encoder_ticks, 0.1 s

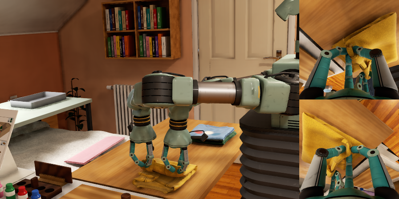R joints 80 -21 -87 73 -143 115 145, 399 221 60, 6 0 -100, 0 100 0, 14, tips 0 -18 145, 12 7 144, -12 7 145. L joints 99 37 -112 93 -108 87 -62, 527 221 59, -2 0 -100, 0 -100 0, 11, tips 0 18 146, 9 -6 143, -9 -7 144. Torso joints 317. Base. Camera -106 1273 558, 48 -85 -21, -87 -49 -5
2960,1813,1061,2884,425,3357,3697,14,0,-18,145,12,7,144,-12,7,145,3173,2473,771,3111,814,3043,1341,11,0,18,146,9,-6,143,-9,-7,144,317,0,0,2048

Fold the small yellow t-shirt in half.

2995,1843,1079,2937,443,3388,3702,18,0,-18,146,14,9,146,-14,8,146,3205,2456,780,3114,830,3076,1342,13,0,17,146,12,-7,145,-11,-7,145,317,0,0,2048
